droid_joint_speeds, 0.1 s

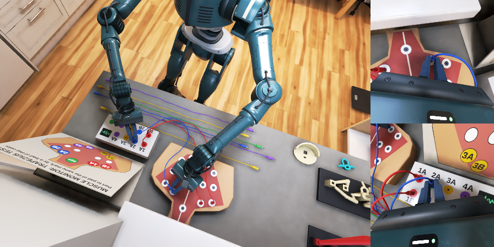R joints 74 6 -90 57 73 -40 6, 633 77 864, 43 48 -77, 75 -66 0, 11. L joints 74 42 -90 57 78 -34 11, 699 345 856, 64 -10 -76, -16 -99 0, 11. Torso joints 392. Base. Camera 747 370 1632, -36 -18 -92, -58 81 6

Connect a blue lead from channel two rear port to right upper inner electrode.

[-0.09, -0.04, -0.01, -0.09, -0.03, 0.08, -0.03, 1.00, -0.10, -0.08, 0.03, -0.16, 0.05, 0.08, -0.11, 1.00, -0.001, 0.000, 0.000, 0.00]
